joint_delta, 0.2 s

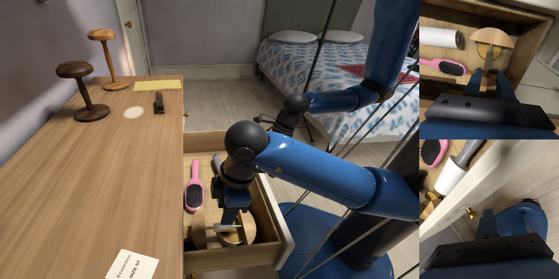R joints -10 -28 122 8 -73 -144, 330 -142 72, 32 19 -93, -40 -86 -31, 0. L joints -19 14 94 0 -103 19, 512 69 129, 9 -2 -100, 0 100 -2, 34. Torso joints 632. Camera 586 328 560, -9 -78 -61, -99 11 1

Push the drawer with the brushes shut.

R499500501500500501500 L515489592503454486508
